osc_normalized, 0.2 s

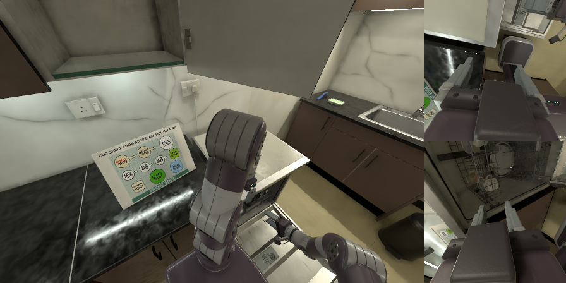R 419 207 726, -1 86 -50, 0 -50 -86, 43. L 273 312 970, 0 0 -100, 0 -100 0, 94. Base. Head 60 40. Camera -15 75 1553, 38 66 -64, 87 -50 0

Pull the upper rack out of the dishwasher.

[-0.001, 0.004, -0.001, 0.000, 0.000, 0.000, 0.09, -0.001, 0.006, -0.002, 0.000, 0.000, 0.000, -1.00, 0.090, 0.332, 0.000, 0.000, 0.000]
